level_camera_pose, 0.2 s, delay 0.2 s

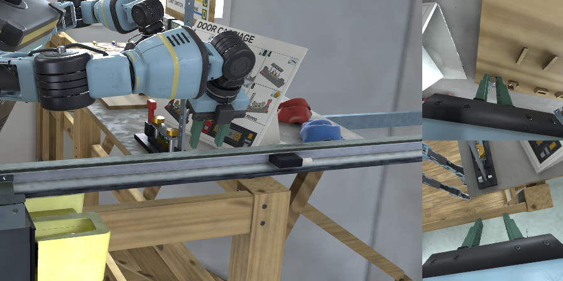R 26 447 1358, -15 93 34, 91 0 41, 45. L -94 485 2008, 29 95 13, -40 0 92, 17. Base. Camera 555, 2 31 95, 100 -8 0
R507612589485593534591500541045 L477621752529595513460500592017 B500500500

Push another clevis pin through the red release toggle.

L460618738510599504463500593000
